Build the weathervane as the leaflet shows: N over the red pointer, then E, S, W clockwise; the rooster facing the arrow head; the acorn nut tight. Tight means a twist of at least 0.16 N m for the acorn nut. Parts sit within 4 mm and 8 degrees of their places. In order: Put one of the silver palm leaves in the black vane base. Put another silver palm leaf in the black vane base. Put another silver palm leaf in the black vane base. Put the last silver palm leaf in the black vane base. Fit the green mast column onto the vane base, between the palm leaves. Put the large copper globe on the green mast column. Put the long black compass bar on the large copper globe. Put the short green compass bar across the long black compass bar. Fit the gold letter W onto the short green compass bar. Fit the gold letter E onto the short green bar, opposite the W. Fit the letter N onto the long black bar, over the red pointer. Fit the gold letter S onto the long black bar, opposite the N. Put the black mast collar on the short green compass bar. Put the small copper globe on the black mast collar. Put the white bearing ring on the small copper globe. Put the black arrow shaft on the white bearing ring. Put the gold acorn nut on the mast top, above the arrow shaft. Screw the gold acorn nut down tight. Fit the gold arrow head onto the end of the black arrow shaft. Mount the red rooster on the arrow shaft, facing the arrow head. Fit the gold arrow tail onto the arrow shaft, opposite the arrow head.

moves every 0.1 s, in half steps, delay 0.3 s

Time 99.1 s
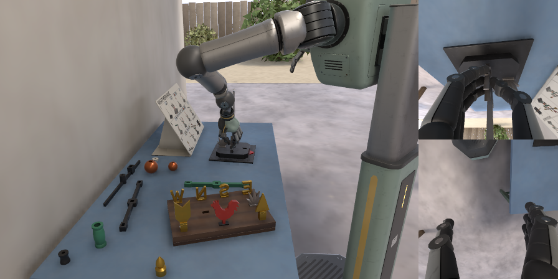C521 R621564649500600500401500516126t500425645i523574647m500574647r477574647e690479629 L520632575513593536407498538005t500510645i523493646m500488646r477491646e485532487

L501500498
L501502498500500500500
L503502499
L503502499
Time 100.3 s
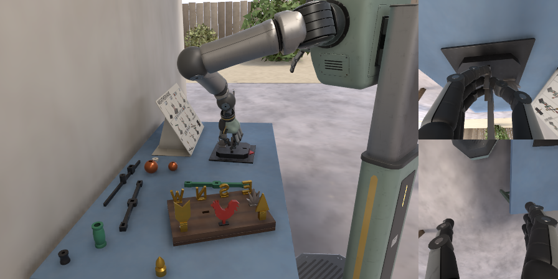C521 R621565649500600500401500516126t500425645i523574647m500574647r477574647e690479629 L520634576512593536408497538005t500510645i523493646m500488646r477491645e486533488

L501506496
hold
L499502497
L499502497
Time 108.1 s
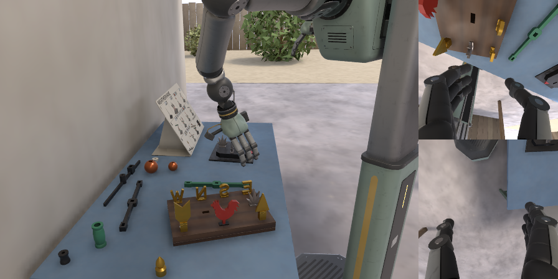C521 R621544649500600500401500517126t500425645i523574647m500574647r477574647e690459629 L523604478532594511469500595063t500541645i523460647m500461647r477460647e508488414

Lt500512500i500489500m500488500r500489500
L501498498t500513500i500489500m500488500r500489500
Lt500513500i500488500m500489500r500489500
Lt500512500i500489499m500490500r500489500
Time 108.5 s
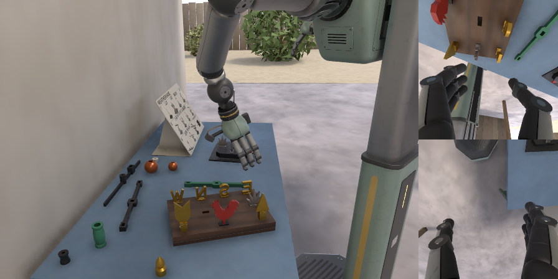C521 R621544649500600500401500516126t500425645i523574647m500574647r477574647e690460629 L524604476533594509472500596084t500551645i523449647m500449647r477449647e508487413

Lt500507500i500489499m500492500r500489499
Lt500505500i500482495m500493500r500484496
Lt500507500i500477492m500494500r500474490
Lt500508500i500472486m500494500r500473487
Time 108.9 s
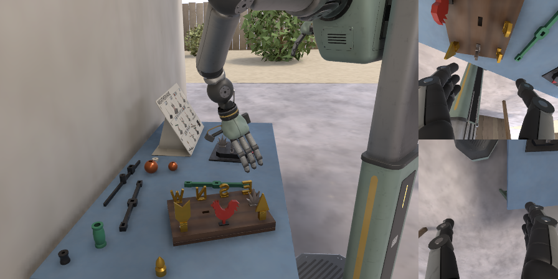C521 R621544649500600500401500516126t500425645i523574647m500574647r477574647e690460629 L524604475533594509472500596112t500565645i523435647m500436647r477435647e509487413

Li500478487r500481489
Lt500504500r500489492
Li500494495r500492494
hold
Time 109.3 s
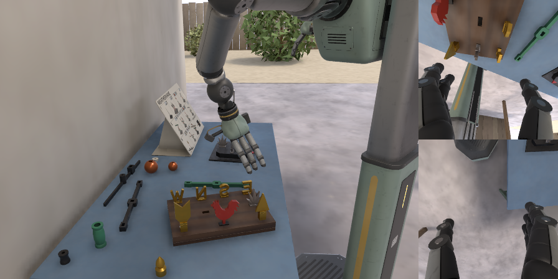C521 R621544649500600500401500516126t500425645i523574647m500574647r477574647e690460629 L524604475533594509472500596126t500573645i523407637m500427647r477407637e509487413

Lt500499500m500501500
L503500499500498500500i500499499
L501500498501494503500
L499500497501486503500t500499500
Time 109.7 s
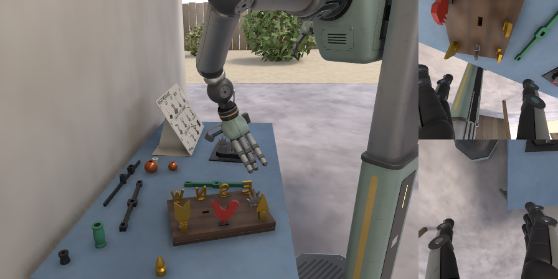C521 R621544649500600500401500516126t500425645i523574647m500574647r477574647e690460629 L524604475533594509472500596126t500576645i523398630m500426647r477397629e509487413

L499500496499478502500t500495502i500501501m500508503r500501501
L500502494499472504500t500499500i500499500m500501500r500501500
L498502493499466504500t500497499m500503499
L498502493499464504500e523496480
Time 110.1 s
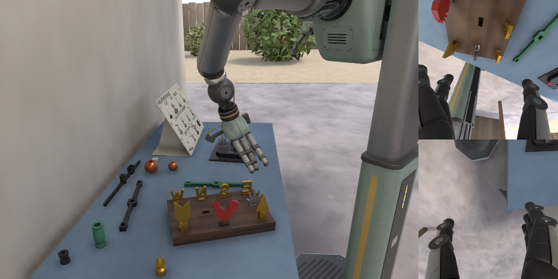C521 R621544649500600500401500516126t500425645i523574647m500574647r477574647e690460629 L523604475531594513462500593126t500574646i523398629m500428647r477397629e510486411

L499504491499464504500t500497499m500503499
L496504492499464504500t500497499m500504499r500496496
L499504491497466501500t500496500i500499499m500505500
L498502493497464501500t500496500m500505500
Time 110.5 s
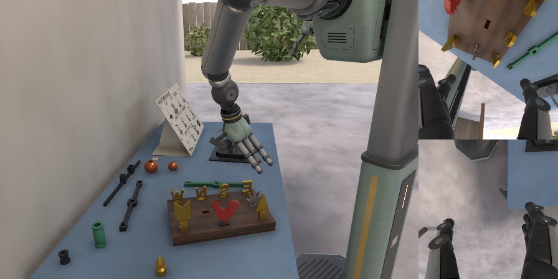C521 R621544649500600500401500517126t500425645i523574647m500574647r477574647e690459629 L522605474524595519439499579121t500570645i523398630m500432647r477402633e515485407

L497502495497464503500t500496500m500505500
L498502493497464503500t500494500m500505500
L499504491497464503500t500491500m500505500e519500487
L498504493497466503500t500491500m500505500
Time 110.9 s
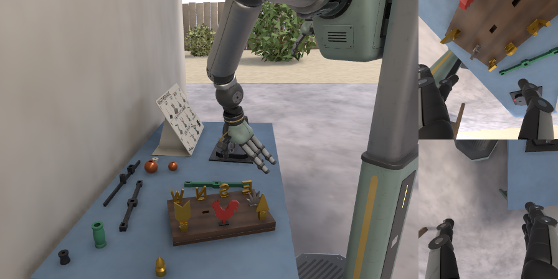C521 R621544649500600500401500517126t500425645i523574647m500574647r477574647e690459629 L521606473517596522420500560110t500566645i523399631m500438647r477402633e519483405

L495502494497466501500t500492500m500505500
L496504492497464501500t500493500m500505500
L498504493496466501500t500494499m500505500
L498504493496466501500t500494499m500505500
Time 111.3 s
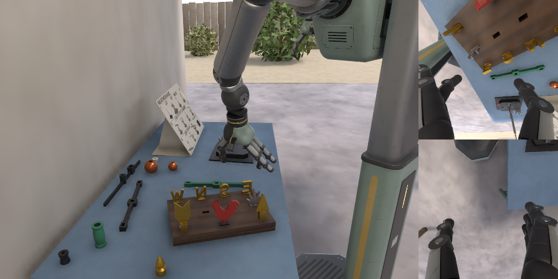C521 R621544649500600500401500516126t500425645i523574647m500574647r477574647e690459629 L520607471509597523407500536095t500557645i523399631m500444646r477402633e522483403

L498504493497464501500t500495500m500505500
L498504493497464501500t500494500m500505500
L498504493496464501500t500499500m500505500e492498506
L500504494496466501500t500497500m500505500e489498507
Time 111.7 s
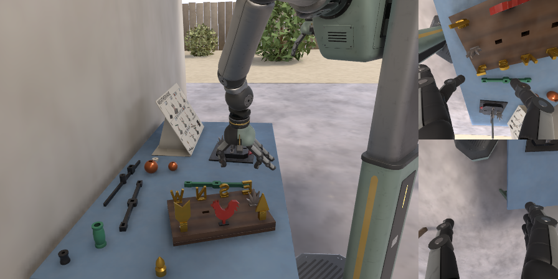C521 R621544649500600500401500516126t500425645i523574647m500574647r477574647e690459629 L519608470502597522400500510082t500550645i523399631m500450646r477402633e523483402

L499502496498466499500m500505500e489496507
L499502496498464499500t500495500m500505500e481494513
L502506494498464499500t500497500m500505500e476492516
L504506495498464499500t500495500m500505500
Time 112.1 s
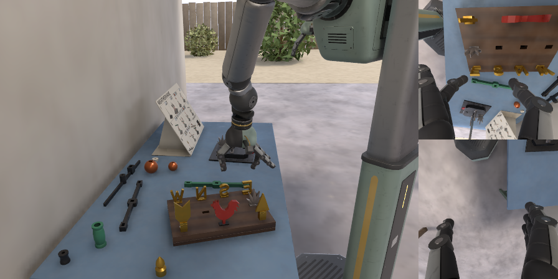C521 R621544649500600500401500516126t500425645i523574647m500574647r477574647e690459629 L518609469497598520401500483074t500547645i523399631m500456646r477402633e522482403

L504504495498464499500t500496500m500505500
L506504495498464499500t500496500m500505500
L507506498500466500500t500495500m500505500e481502515
L507506498500466500500t500495500m500504500e475500519
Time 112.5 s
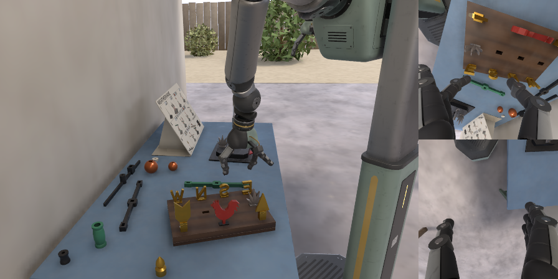C521 R621544649500600500401500516126t500425645i523574647m500574647r477574647e690459629 L518611468492598516410500456064t500543645i523399631m500461646r477402633e518482405

L509504499500464500500t500495500m500504500e478502518
L509502499500464500500t500495500m500503500e480506517
L509504497500466500500t500495500m500503500e486510510
L509504499499464502500t500495500m500503500e489512507
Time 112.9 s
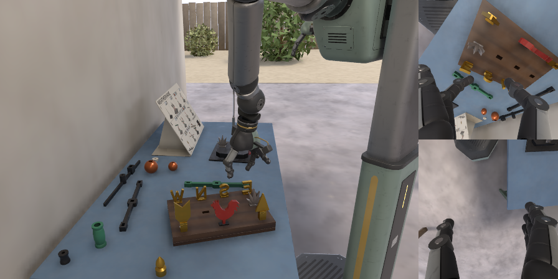C521 R621544649500600500401500516126t500425645i523574647m500574647r477574647e690459629 L520612468489598514425500434054t500538645i523399631m500466646r477402633e514482409

L509506499499464502500t500497499m500504499r500496496e486514512
L509506497500466500500t500499500m500501500r500495496e483512514
L509504499500464500500t500497500m500503500
L507504498500464500500t500499500m500501500
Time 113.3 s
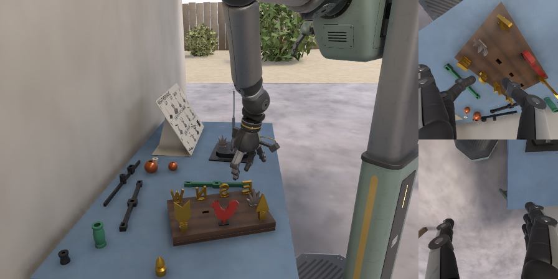C521 R621544649500600500401500516126t500425645i523574647m500574647r477574647e690459629 L521613468485598510446500416046t500533645i523399631m500470646r477402633e511484411

L509506499500466500500t500494499i500500499m500508498r500499499
L509506499500464500500t500498500i500498498m500501500r500498498
L509504499500464500500t500496500i500498498m500503501
L507504498500466500500t500496500m500502501
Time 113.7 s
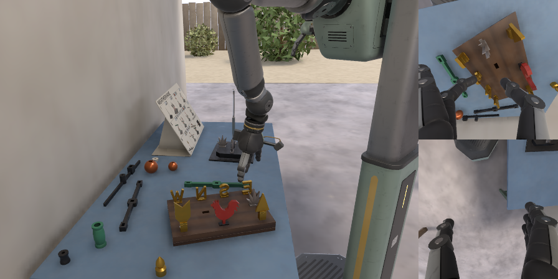C521 R621544649500600500401500517126t500425645i523574647m500574647r477574647e690459629 L522615467483598505470500405040t500531645i523399631m500473646r477399631e508487414

L509506499500466500500t500499500m500501500r500498498
L509508499500464500500t500494499i500498498m500508498r500499499
L511510499500464500500t500499500i500497497m500502500r500498498
L521526498500470500500t500496501m500502501
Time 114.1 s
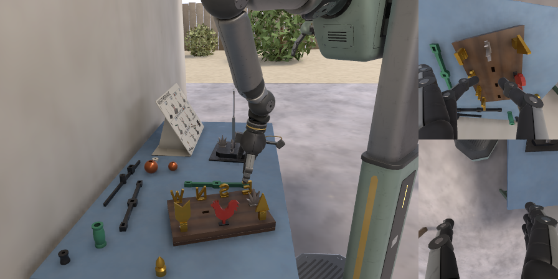C521 R621544649500600500401500516126t500425645i523574647m500574647r477574647e690459629 L524616467482598501497500400034t500527645i523400632m500476646r477400631e505490417

L534548500500482500500t500497499i500497498m500504499r500498498e472556544
L533560502500492500500t500501500i500497497m500499500r500497497e476564545
L520560502t500499500i500496497r500496496e484558537
L511548499i500498498m500498501r500496496
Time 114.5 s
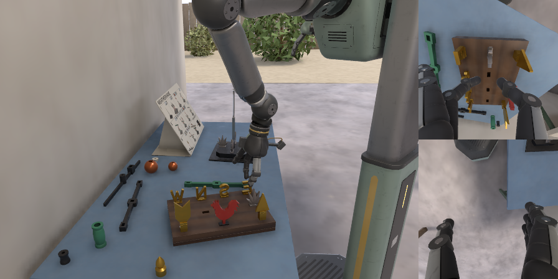C521 R621544649500600500401500516126t500425645i523574647m500574647r477574647e690459629 L528622467483598497519500402027t500524645i523401632m500480646r477401632e500498424

L502530501r500497498
L501514498
Li500497497r500496497
Lr500498498
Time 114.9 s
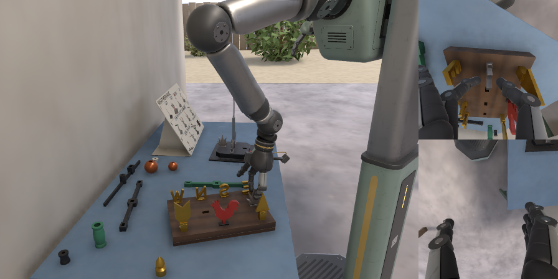C521 R621544649500600500401500516126t500425645i523574647m500574647r477574647e690459629 L531633468483598497519500402027t500523645i523399631m500478646r477400632e497507430

hold
Lr500499499
Li500497497
hold
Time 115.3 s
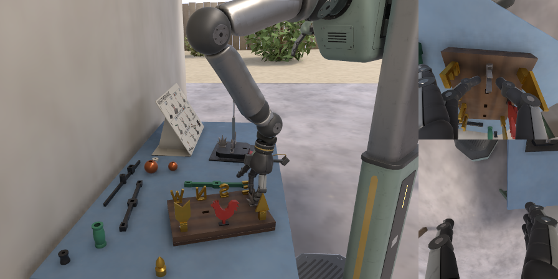C521 R621544649500600500401500516126t500425645i523574647m500574647r477574647e690459629 L531633468483598497519500402027t500523645i523399631m500479646r477399631e497508430

L502500501
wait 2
L503502499i500498498r500499499
L503504499t500499500m500503499
L501508496500498500500t500494498i500500499m500511497r500501501
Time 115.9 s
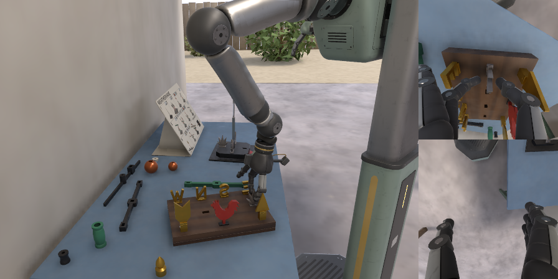C521 R621544649500600500401500516126t500425645i523574647m500574647r477574647e690459629 L531634468483598497519500402027t500523645i523400631m500479646r477398630e497508430

L501510496t500498500i500497497m500502500r500499499
L503508499i500497497m500501500
L503504499t500494499i500498498m500507498r500501500
Lt500499501i500496496m500499501r500498498
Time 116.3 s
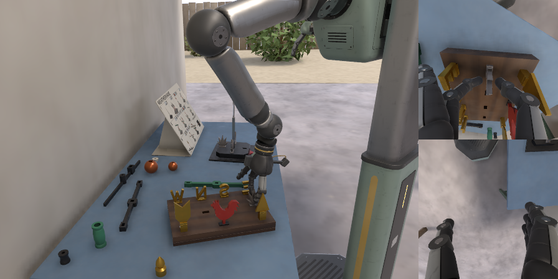C521 R621544649500600500401500516126t500425645i523574647m500574647r477574647e690459629 L531635468483598497520500402018t500520644i523402633m500485645r477399631e497509431

Lt500497499i500496497m500504499r500498498
L501500498t500502501m500495502
Lr500496496
Lt500500501i500498498m500499501
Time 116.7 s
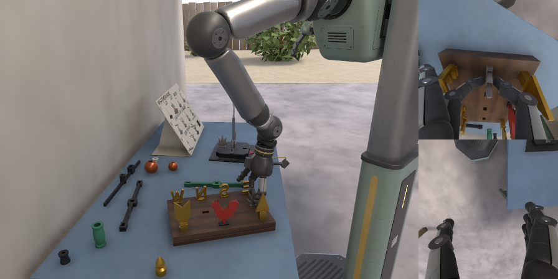C521 R621544649500600500401500516126t500425645i523574647m500574647r477574647e690459629 L531636468483598496520500402015t500518644i523402633m500486645r477401633e497510432

L503500499t500496501m500504501
Li500499499
Lt500495500m500505500
Lt500494500m500506500
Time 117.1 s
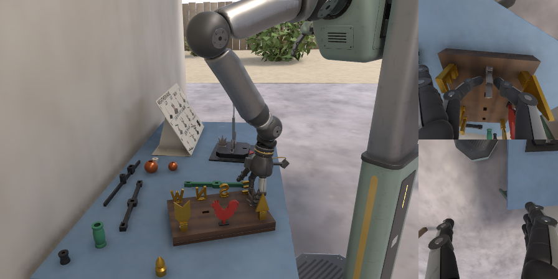C521 R621544649500600500401500516126t500425645i523574647m500574647r477574647e690459629 L531636468483598497520500402016t500518645i523398630m500485647r477401633e497510432

Lt500494500m500506500
Lt500496498m500506497r500496497
Lt500488494i500504503m500519490r500499499
Lt500480489i500506505m500531481r500502502
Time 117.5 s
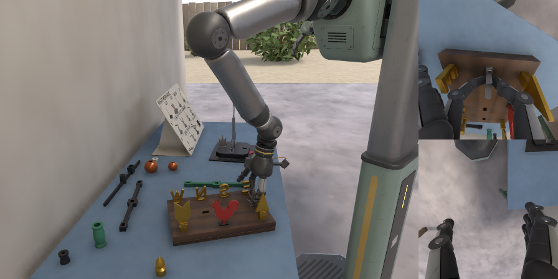C521 R621544649500600500401500516126t500425645i523574647m500574647r477574647e690459629 L531636468483598497520500402007t500513646i523398630m500489648r477401633e497510432

Lt500477487i500506505m500534478r500506505
Li500506505r500506505
L503496499t500478488i500506505r500506505
L501490498i500507505r500506504
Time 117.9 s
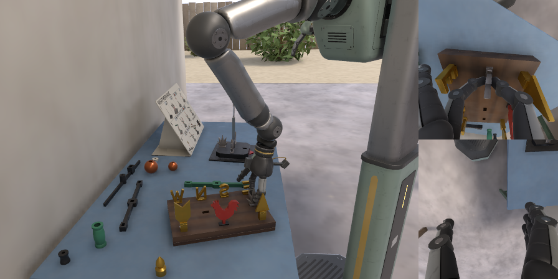C521 R621544649500600500401500516126t500425645i523574647m500574647r477574647e690459629 L531636468483598497520500402004t500512644i523403634m500490646r477402633e497510432

L501480496i500507504m500534478r500505503
L501462496
L501444498i500505503r500505503
L488432505i500507504r500506504
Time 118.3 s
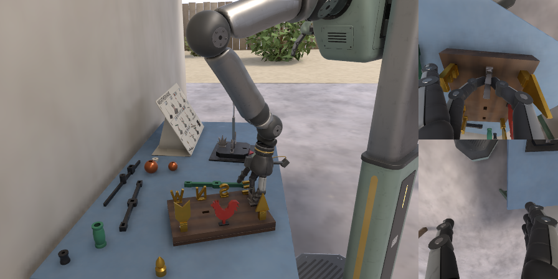C521 R621544649500600500401500516126t500425645i523574647m500574647r477574647e690459629 L531634468483598497520500402003t500511644i523411640m500490646r477410639e497508431

L474428511
L461432519500502500500
L456442528r500500499
L469456545500504500500
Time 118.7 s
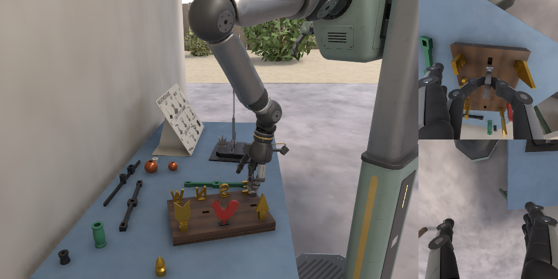C521 R621544649500600500401500517126t500425645i523574647m500574647r477574647e690459629 L528620469483598497520500402003t500511644i523418643m500490646r477415643e500497423

L489470562498506499500i500501500r500500499
L508484569498506499500r500504502
L517492574500508500500i500502500r500506503e451562604
L525496575499508502500e453562619
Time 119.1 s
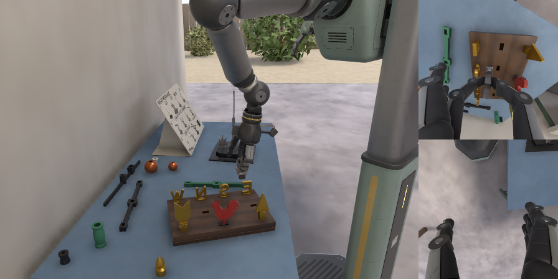C521 R621544649500600500401500517126t500425645i523574647m500574647r477574647e690459629 L522610479483599498517501401003t500511644i523420644m500490646r477417642e498496426

L525496575497508501500e462556629
L531500577498508499500e469542639
L527502575500508500500e473522647
L527498575499508502500e483506650
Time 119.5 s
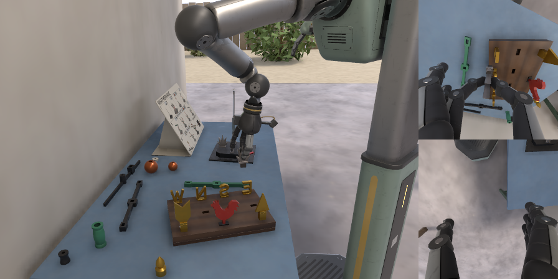C521 R621544649500600500401500516126t500425645i523574647m500574647r477574647e690459629 L526609496483599498511500401003t500511644i523422645m500490646r477422645e489509449

L527496575499508502500e495494645
L531496577500508500500e504480642
L529496574500508500500e512472631
L529494574500508500500e520464619
